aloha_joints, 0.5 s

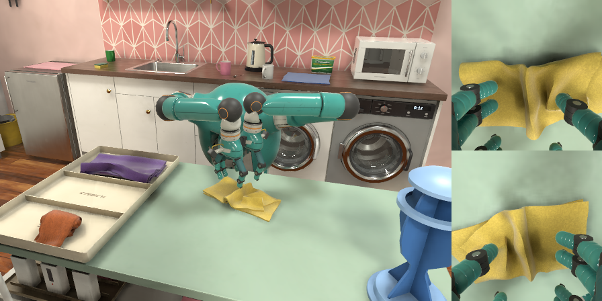R joints 139 20 -73 58 -76 101 11, 527 117 888, -6 1 -100, -53 -85 2, 64, tips 0 -41 145, 12 40 147, -12 40 147. L joints 140 77 -84 117 -68 88 128, 459 158 888, 3 -5 -100, 54 84 -2, 64, tips 0 41 146, 12 -40 147, -12 -40 147. Torso joints 279. Base. Camera 1433 367 1408, -88 -26 -41, -29 96 1
[2.449, 1.338, -1.459, 2.040, -1.182, 1.538, 2.231, 0.51, 0.000, 0.041, 0.146, 0.012, -0.040, 0.147, -0.012, -0.040, 0.147, 2.420, 0.353, -1.274, 1.006, -1.334, 1.754, 0.199, 0.51, 0.000, -0.041, 0.145, 0.012, 0.040, 0.147, -0.012, 0.040, 0.147, 0.279, 0.000, 0.000, 0.000]

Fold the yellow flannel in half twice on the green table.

[2.441, 1.355, -1.446, 2.045, -1.174, 1.554, 2.142, 0.43, 0.000, 0.035, 0.146, 0.012, -0.034, 0.147, -0.012, -0.034, 0.147, 2.422, 0.362, -1.280, 1.031, -1.326, 1.754, 0.320, 0.43, 0.000, -0.035, 0.145, 0.012, 0.034, 0.147, -0.012, 0.035, 0.147, 0.279, 0.000, 0.000, 0.000]
